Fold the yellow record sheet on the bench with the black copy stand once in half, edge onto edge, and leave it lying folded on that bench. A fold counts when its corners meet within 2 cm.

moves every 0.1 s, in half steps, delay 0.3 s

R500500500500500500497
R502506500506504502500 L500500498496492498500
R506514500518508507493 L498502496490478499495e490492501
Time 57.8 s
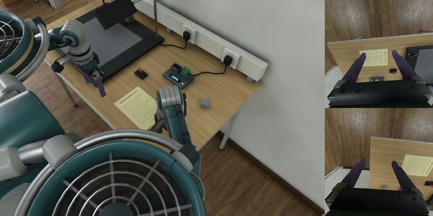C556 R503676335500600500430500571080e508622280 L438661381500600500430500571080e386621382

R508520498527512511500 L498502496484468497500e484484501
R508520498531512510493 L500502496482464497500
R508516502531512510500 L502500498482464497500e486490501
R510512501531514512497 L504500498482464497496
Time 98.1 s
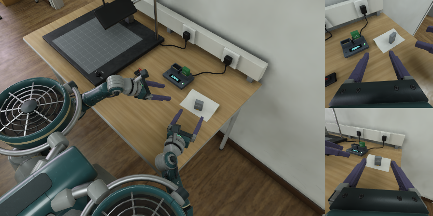C556 R526691371542521588590500457074e511696267 L502694401577557528534500406060e409688376

hold
hold
hold
hold
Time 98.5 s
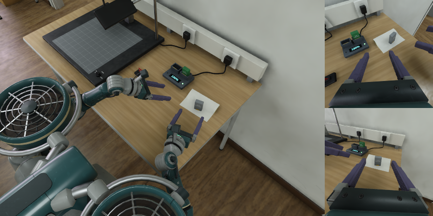C556 R526691371542521588590500457077e511696267 L502694401577557528534500406060e409688376

hold
hold
hold
hold
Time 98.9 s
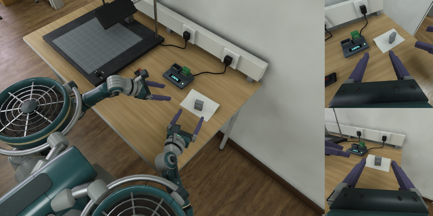C556 R526691371542521588590500457077e511696267 L502694401577557528534500406060e409688376

done
